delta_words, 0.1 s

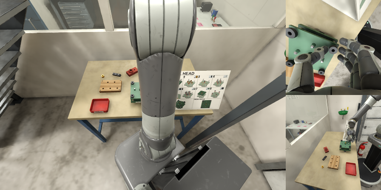R 50 668 474, 0 100 0, 39 0 -92, 31, tips 0 -28 176, 30 26 178, 0 26 178, -30 26 178. Base. Head -36 55. Camera 794, 0 82 57, 100 0 0

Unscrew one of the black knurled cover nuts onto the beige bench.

R right 0 cw 25 close 10t500505500i500495500m500494500r500496500 B500500500
